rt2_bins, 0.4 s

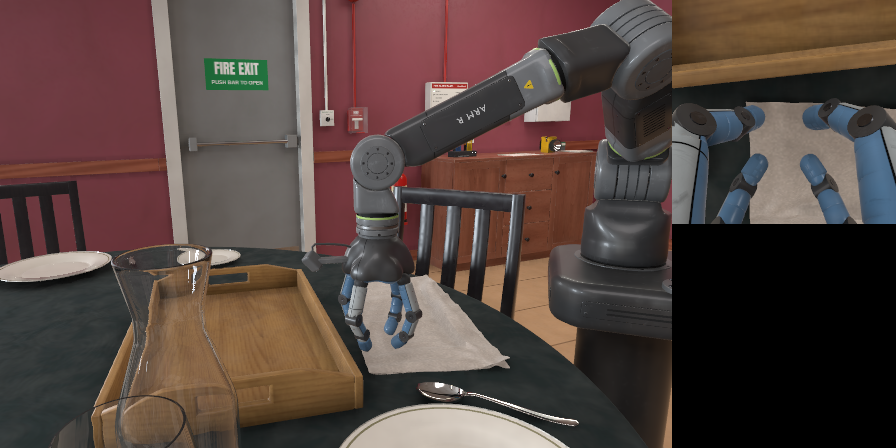R 378 408 46, -1 0 -100, -24 -97 0, 47, tips 0 -32 147, 31 0 147, 0 31 146, -31 0 146. Camera 172 1019 347, 39 -90 -21, -92 -40 -2

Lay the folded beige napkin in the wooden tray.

0 126 127 110 129 128 128 169 128 128 128 128 128 128 128 128 128 128 128 128
